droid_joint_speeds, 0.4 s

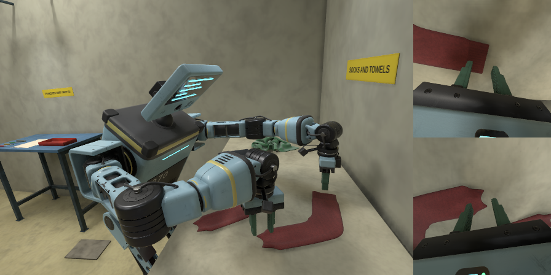R joints 124 25 -88 89 92 -93 116, 549 -104 890, 0 0 -100, -78 -62 0, 40. L joints 124 17 -86 39 -92 94 -154, 698 231 892, 0 0 -100, -7 100 0, 40. Torso joints 333. Base. Camera 697 -600 1326, -51 82 -28, 86 50 -9

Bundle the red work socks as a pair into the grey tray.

[-0.13, -0.01, -0.06, -0.01, -0.12, 0.11, 0.00, 0.64, -0.13, 0.02, -0.02, 0.02, -0.03, -0.13, 0.02, 0.63, 0.005, 0.000, 0.000, 0.000]
